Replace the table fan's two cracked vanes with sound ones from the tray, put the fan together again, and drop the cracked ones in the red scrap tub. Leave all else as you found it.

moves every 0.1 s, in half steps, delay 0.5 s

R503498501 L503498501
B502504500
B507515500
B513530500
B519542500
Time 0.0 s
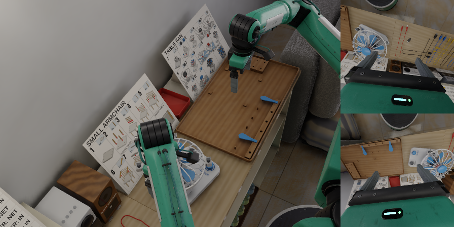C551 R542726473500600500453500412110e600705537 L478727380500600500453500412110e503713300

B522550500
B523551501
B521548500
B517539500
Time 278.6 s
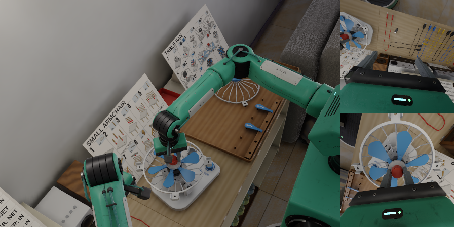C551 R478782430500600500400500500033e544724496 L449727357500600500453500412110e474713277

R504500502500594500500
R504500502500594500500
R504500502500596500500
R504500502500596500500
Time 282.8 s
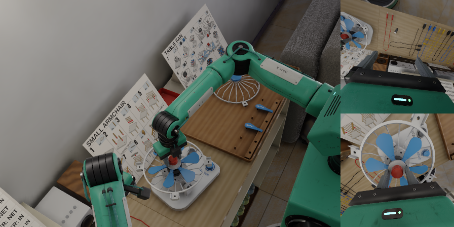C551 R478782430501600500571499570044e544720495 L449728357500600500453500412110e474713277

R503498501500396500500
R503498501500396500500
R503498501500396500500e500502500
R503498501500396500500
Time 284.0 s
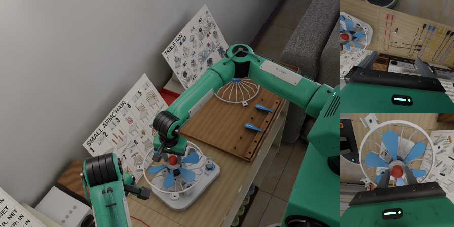C551 R478782430500600500400500507044e544724496 L449727357500600500453500412110e474713277

R503498501500394500500
R503500501500394500500
R503498501500396500500
R503498501500398500500
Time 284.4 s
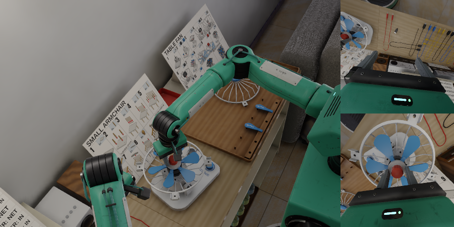C551 R478783430500600500423500436044e544725496 L449727357500600500453500412110e474713277

R503498501500410500500
R503498501500424500500
R503498501500442500500
R503498501500460500500
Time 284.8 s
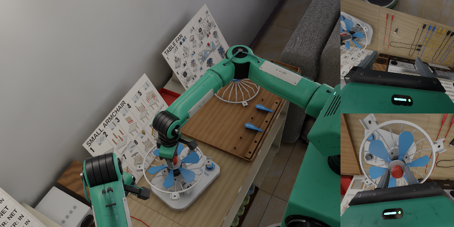C551 R478783430500600500490500401044e544726496 L449727357500600500453500412110e474713277

R503498501500480500500
hold
hold
R504498500500500500460
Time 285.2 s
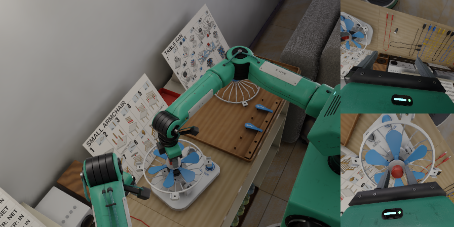C551 R478782430501600500545500411044e544727496 L449727357500600500453500412110e474713277

R503498501500500500460
R503498501500500500466
hold
hold
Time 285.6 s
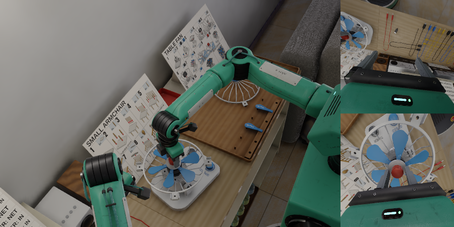C551 R478782430501600500553499415044e544727496 L449727357500600500453500412110e474713277

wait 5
R503498501498508501500
R503500501498518501500
R503500501500526500500
R503500501500534500500
R503500501500540500500
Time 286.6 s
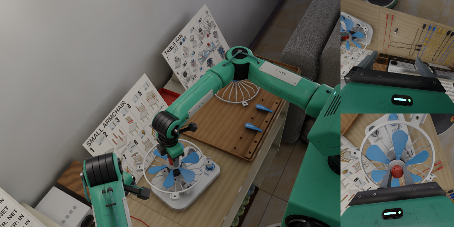C551 R478782430501600500553499415033e544727496 L449727357500600500453500412110e474713277

R503500501500548500500
R503500501500566500500e499494498
R503500501501584502500
R501500502501592502500
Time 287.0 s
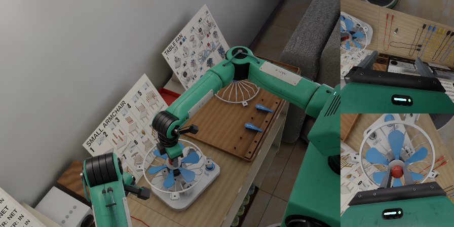C551 R478782430501600500537499407033e544727496 L449727357500600500453500412110e474713277

R501500502500594500500
R503500501500594500500
R503500501501594502500
R503500501500594500500
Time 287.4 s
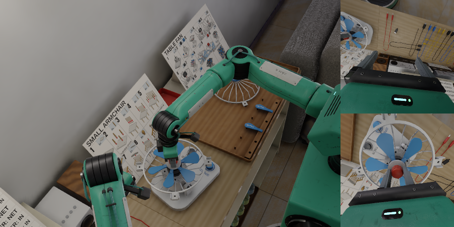C551 R478782430500600500491500400033e544726496 L449727357500600500453500412110e474713277

R503500501500596500500
R503500501500596500500
R503500501500594500500
R503500501500594500500e498492497
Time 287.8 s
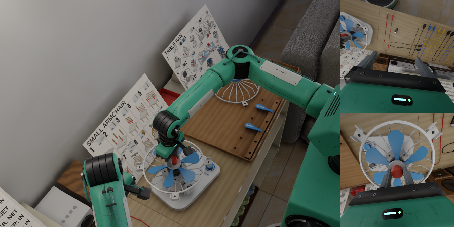C551 R478782430500600499430500429033e544725496 L449727357500600500453500412110e474713277

R503500501500594500500
R503500501500596500500
R504500502500594500500
R504500502500594500500
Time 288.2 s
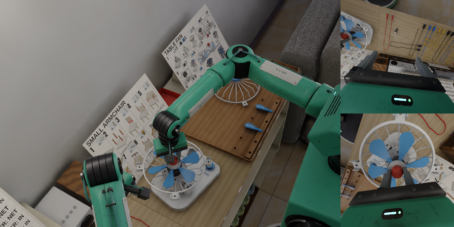C551 R478782430500600500400500491033e544725496 L449727357500600500453500412110e474713277

R503500501500594500500
R503500501500594500500
R503500501500594500500
R503500501500594500500
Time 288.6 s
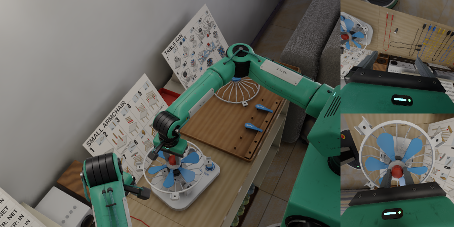C551 R478783430499600500418500557033e544723496 L449727357500600500453500412110e474713277

R504500502500596500500
R504500502500596500500
R504500502500596500500
R503500501500594500500e498492497
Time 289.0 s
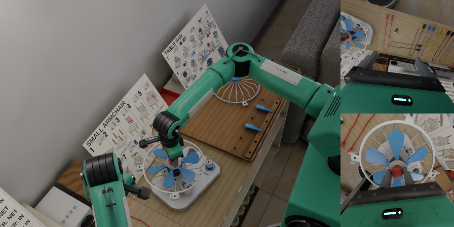C551 R478783430500600500473500596033e544723496 L449727357500600500453500412110e474713277

R503500501500594500500
R503500501500594500500
R504500502500594500500
R503500501500594500500
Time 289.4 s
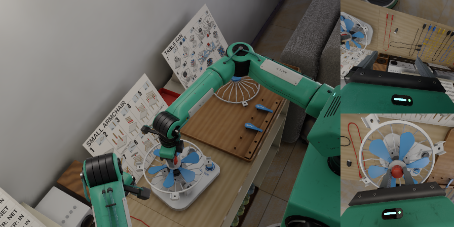C551 R478783430500600501541500591033e544722496 L449727357500600500453500412110e474713277

R503500501500596500500
R503500501500594500500
R503500501500592500500
R503500501500574500500
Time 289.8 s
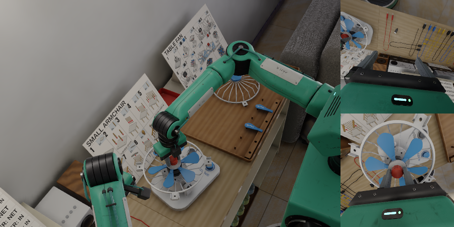C551 R478783430500600500590500544033e544720495 L449727357500600500453500412110e474713277

R503500501500554500500
R503500501500528500500
hold
hold
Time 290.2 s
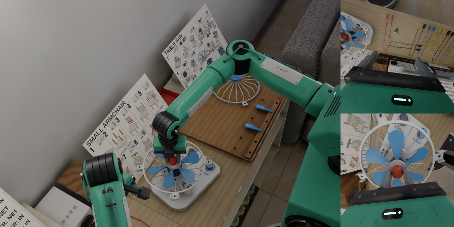C551 R478783430501600500599500485033e544719495 L449727357500600500453500412110e474713277

hold
R503498501500500500514
R503498501500500500511
hold
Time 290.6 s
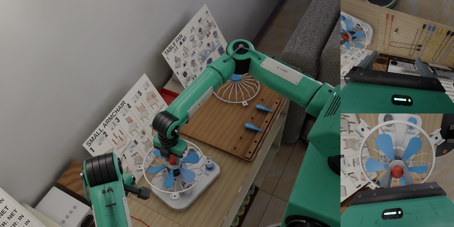C551 R478783430501600500588500453033e544718495 L449727357500600500453500412110e474713277

hold
hold
hold
R503498501498498501500
R503498501498486501500
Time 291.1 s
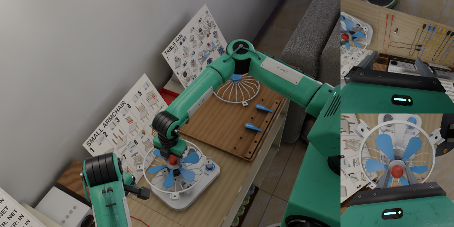C551 R478783430501600500588499453044e544718495 L449727357500600500453500412110e474713277

R504498502500472500500
R504498502500452500500
R503498501500434500500
R503500501500416500500e496502498
R503498501501404502500
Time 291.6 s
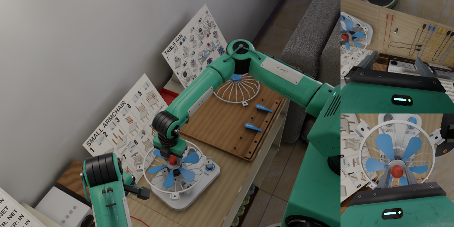C551 R478783430500600499590499457044e544719495 L449727357500600500453500412110e474713277

R503498501501398502500
R503500501500394500500
R501498502500396500500
R503498501500396500500
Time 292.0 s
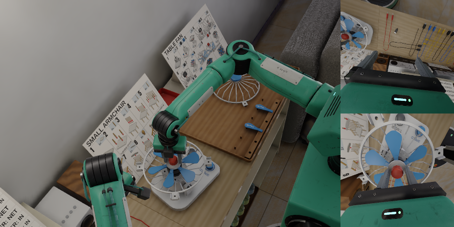C551 R478783430501600500600499493044e544720495 L449727357500600500453500412110e474713277

R503498501500396500500
R503498501500396500500
R503498501498396501500
R503498501498396501500
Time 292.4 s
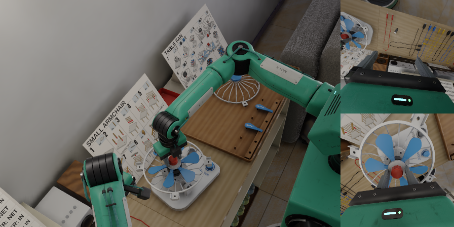C551 R478783431500600501571499570044e544721495 L449727357500600500453500412110e474712277

R503498501500396500500
R503498501500396500500
R503498501500396500500
R503498501500396500500
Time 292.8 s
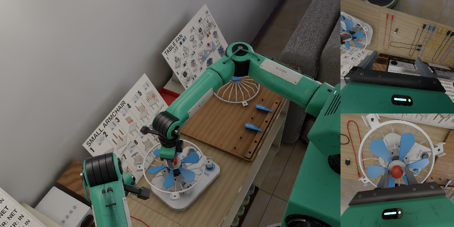C551 R478783430500600501503499600044e544722496 L449727357500600500453500412110e474712277

R503498501500396500500
R503500501500396500500
R503498501500396500500
R503498501500396500500
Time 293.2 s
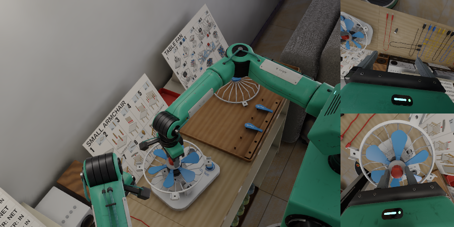C551 R478783431500600500432500574044e544724496 L449727357500600500453500412110e474712277

R503498501500396500500
R503498501500394500500
R503498501498394501500
R503498501498396501500e500500500
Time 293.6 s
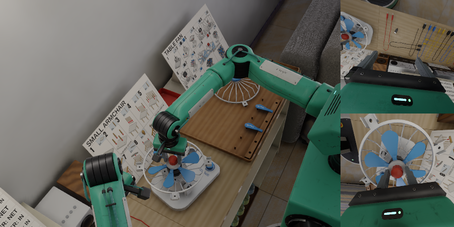C551 R478783430500600500400500507044e544725496 L449727357500600500453500412110e474712277

R503498501500396500500
R504498500500396500500
R504498500500396500500
R503498501500400500500
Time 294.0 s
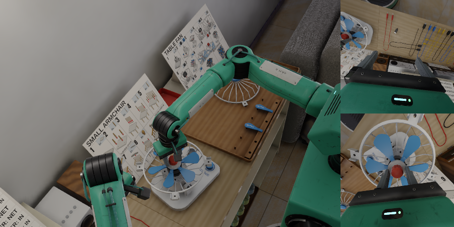C551 R478783430500600500418500443044e544726496 L449727357500600500453500412110e474712277

R503498501500408500500
R503500501500422500500
R503500501500442500500
R503498501500460500500
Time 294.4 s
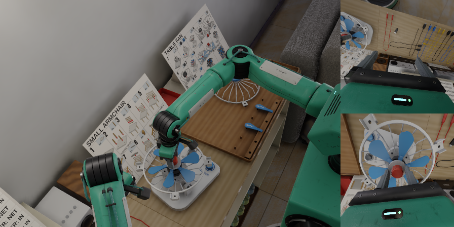C551 R478783430500600499480499402044e544726496 L449727357500600500453500412110e474712277

R503498501501480502500
R503498501
R503498501500500500500
R503498501500500500460
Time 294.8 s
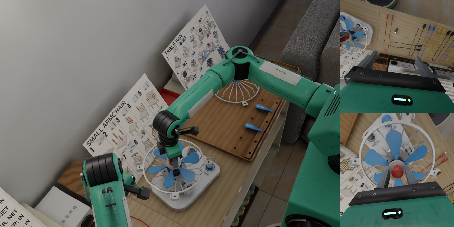C551 R478783430500600499545499411044e544727496 L449727357500600500453500412110e474712277

R503498501500500500460
R503498501500500500462
hold
hold
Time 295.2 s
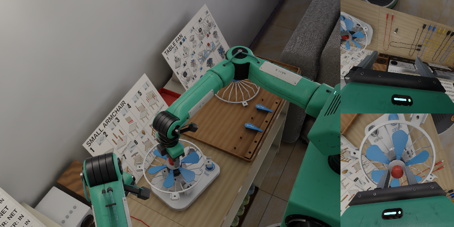C551 R478783430500600500553500415044e544727496 L449727357500600500453500412110e474712277

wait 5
R503498501500508500500
R503500501500518500500
R503500501500528500500
R503500501500534500500
R503500501500540500500
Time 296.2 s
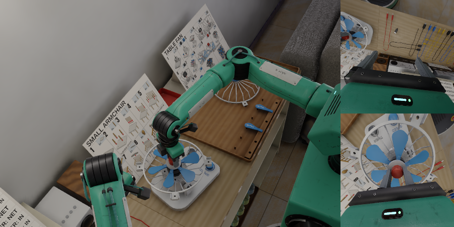C551 R478783430500600500553500416033e544727496 L449727357500600500453500412110e474712277

R503500501500546500500
R503500501500564500500
R503500501500584500500
R503500501500594500500e499494498
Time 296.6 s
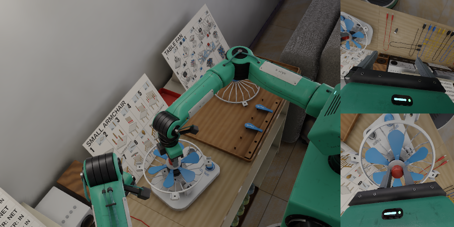C551 R478783430500600500540500408033e544727496 L449727357500600500453500412110e474712277

R503500501500594500500
R503500501500594500500
R503500501500594500500
R503500501500594500500
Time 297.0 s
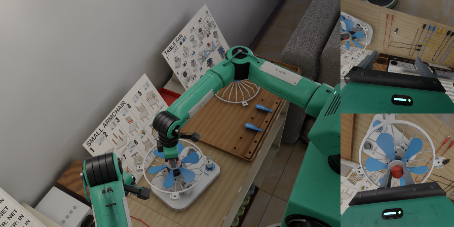C551 R478783430500600500491500400033e544727496 L449727357500600500453500412110e474712277

R503500501500594500500
R503500501500596500500
R503500501500596500500
R503500501500594500500
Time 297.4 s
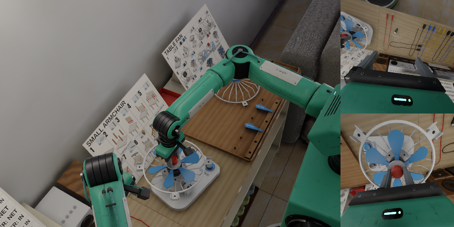C551 R478783430500600500430500429033e544726496 L449727357500600500453500412110e474713277

R503500501500594500500e498494497
R503500501500594500500
R504500502500594500500
R504500502500594500500
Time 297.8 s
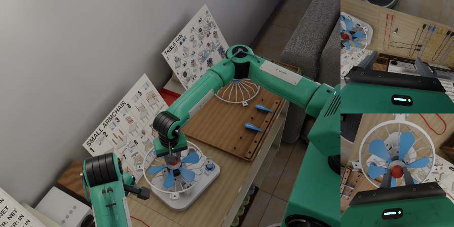C551 R478783430500600500400500491033e544725496 L449727357500600500453500412110e474713277

R504500502500596500500
R504500502500596500500
R504500502500594500500
R504500502500594500500
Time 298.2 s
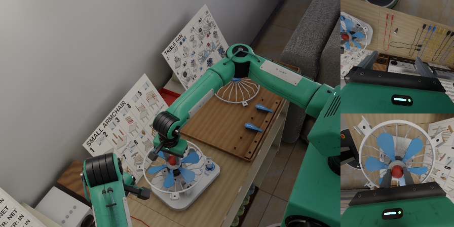C551 R478783430500600500417500556033e544724496 L449727357500600500453500412110e474713277

R503500501500594500500
R504500502500594500500
R504500502500594500500e498490497
R504500502500596500500
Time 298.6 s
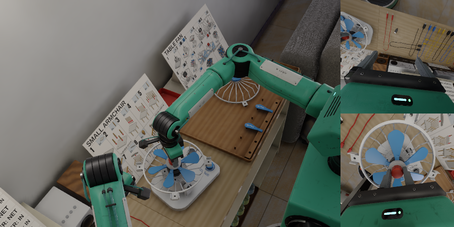C551 R478783430500600500473500596033e544723496 L449727357500600500453500412110e474713277

R503500501500596500500
R503500501500594500500
R503500501500594500500
R503498501500594500500
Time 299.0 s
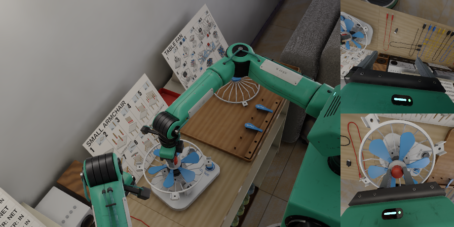C551 R478783430500600500533500595033e544723496 L449727357500600500453500412110e474713277

R503498501500594500500
R503498501500596500500
R503498501500592500500
R503498501500574500500
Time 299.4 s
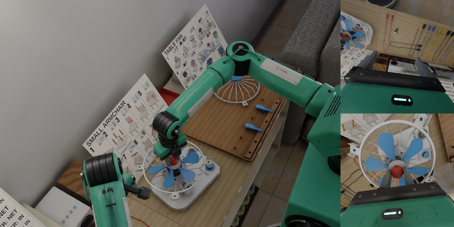C551 R478783430500600500590500544033e544721495 L449727357500600500453500412110e474713277

R503498501500554500500
R503498501500530500500
hold
hold
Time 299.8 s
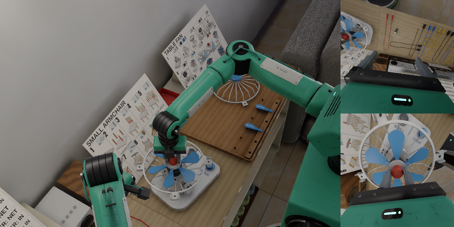C551 R478783430500600500597500477033e544719495 L449727357500600500453500412110e474713277

hold
R503498501500500500514
R503498501500500500511
hold
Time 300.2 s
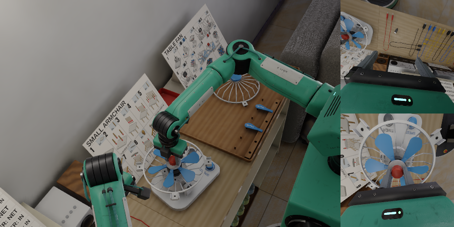C551 R478783430500600500588500453033e544719495 L449727357500600500453500412110e474713277

hold
hold
hold
R503498501500498500500
R503498501500486500500
